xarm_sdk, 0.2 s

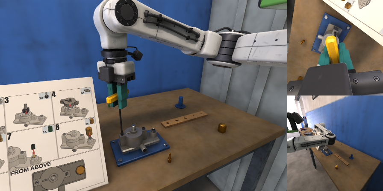R 745 316 188, 0 0 -100, 75 66 0, 20. Base. Camera 356 364 364, 88 -29 -37, -31 -95 -2
arm.set_servo_cartesian([745.5, 316.4, 188.1, 180.0, -0.2, 131.4])
arm.set_gripper_position(179)
base.move(0.0, 0.0, 0.0)

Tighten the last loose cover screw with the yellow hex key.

arm.set_servo_cartesian([746.3, 317.4, 186.9, 180.3, 0.2, 108.7])
arm.set_gripper_position(1)
